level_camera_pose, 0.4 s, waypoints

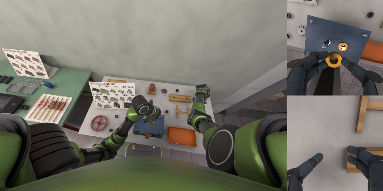R 548 893 447, 0 100 0, -100 0 2, 50, tips 0 -34 146, 12 33 146, -12 33 147. L 49 656 196, -3 100 0, 100 3 0, 25, tips 0 20 145, 12 -22 146, -12 -21 146. Base. Head 0 60. Camera 974, 0 87 50, 100 0 0
R637723362500600500400500502050t500500500i500500500m500500500 L512664299497600500600503500025t500500500i500500500m500500500 B500500500 E500500

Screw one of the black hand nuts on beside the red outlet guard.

R637723362500600500400500502049t500501500 L512664299497600500600503501011t500489497i500510497m500511496 B502454619 E504500
